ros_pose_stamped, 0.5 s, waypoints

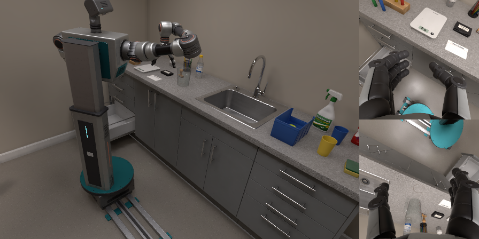R 223 -384 1190, 0 0 -100, 0 100 0, 126, tips 0 -75 145, 23 74 147, 0 74 147, -23 74 147. L 489 75 1066, 76 -11 -64, -8 -99 7, 41, tips 0 30 145, 23 -29 147, 0 -29 147, -23 -29 147. Base. Camera -1243 -860 1679, 84 19 -51, 26 -96 8
right_pose: {position: {x: 0.2231, y: -0.3841, z: 1.1902}, orientation: {x: 0.000, y: -1.000, z: 0.001, w: 0.000}}
right_gripper: {position: 0.1261}
right_thumb: {thumb_x: 0.0000, thumb_y: -0.0754, thumb_z: 0.1451}
right_index: {index_x: 0.0230, index_y: 0.0737, index_z: 0.1467}
right_middle: {middle_x: 0.0000, middle_y: 0.0737, middle_z: 0.1467}
right_ring: {ring_x: -0.0230, ring_y: 0.0737, ring_z: 0.1467}
left_pose: {position: {x: 0.4886, y: 0.0752, z: 1.0655}, orientation: {x: 0.905, y: -0.021, z: 0.422, w: 0.049}}
left_gripper: {position: 0.0414}
left_thumb: {thumb_x: 0.0000, thumb_y: 0.0303, thumb_z: 0.1453}
left_index: {index_x: 0.0230, index_y: -0.0287, index_z: 0.1466}
left_middle: {middle_x: 0.0000, middle_y: -0.0288, middle_z: 0.1468}
left_ring: {ring_x: -0.0230, ring_y: -0.0286, ring_z: 0.1468}
base: {forward: 0.0000, left: 0.0000, turn_left: 0.000}

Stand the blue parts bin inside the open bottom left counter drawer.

right_pose: {position: {x: 0.2225, y: -0.3853, z: 1.1901}, orientation: {x: 0.000, y: -1.000, z: 0.000, w: 0.000}}
right_thumb: {thumb_x: 0.0000, thumb_y: -0.0753, thumb_z: 0.1451}
right_index: {index_x: 0.0230, index_y: 0.0736, index_z: 0.1468}
right_middle: {middle_x: 0.0000, middle_y: 0.0736, middle_z: 0.1468}
right_ring: {ring_x: -0.0230, ring_y: 0.0736, ring_z: 0.1468}
left_pose: {position: {x: 0.4880, y: 0.0741, z: 1.0661}, orientation: {x: 0.905, y: -0.021, z: 0.422, w: 0.049}}
left_gripper: {position: 0.0415}
left_thumb: {thumb_x: 0.0000, thumb_y: 0.0305, thumb_z: 0.1453}
left_index: {index_x: 0.0230, index_y: -0.0281, index_z: 0.1466}
left_middle: {middle_x: 0.0000, middle_y: -0.0290, middle_z: 0.1468}
left_ring: {ring_x: -0.0230, ring_y: -0.0287, ring_z: 0.1468}
base: {forward: -0.0513, left: -0.0837, turn_left: -0.055}
